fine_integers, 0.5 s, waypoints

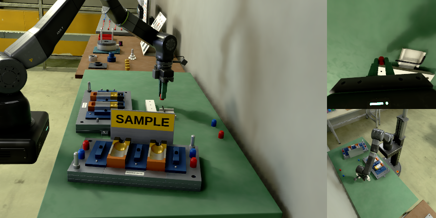R 619 262 908, 0 0 -100, 26 -96 0, 18. Base. Camera 423 -1146 1412, 13 92 -37, 99 -12 6
61859,26204,90834,31119,4181,-3,1758,0,0,0

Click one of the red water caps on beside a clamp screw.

45622,31203,94253,31041,4170,-34,16,-13,2,0
